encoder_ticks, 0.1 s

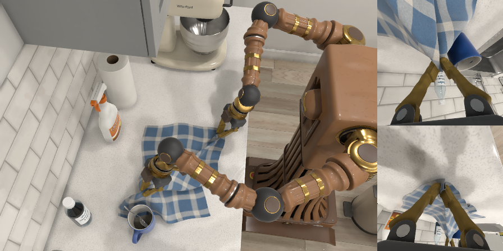R joints 109 5 71 101 82 60 -109, 447 87 24, 34 20 -92, -50 87 0, 2. L joints 89 37 112 62 -124 -93 56, 664 381 116, 36 26 -90, -60 80 0, 2. Torso joints 363. Camera 487 723 1118, 7 -51 -86, -99 -14 0
3285,2100,2856,3197,2978,2736,802,2,3060,2469,3318,2754,638,993,2683,2,363

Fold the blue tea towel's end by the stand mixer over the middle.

3279,2078,2858,3169,2975,2729,788,5,3070,2478,3329,2741,631,997,2646,5,364
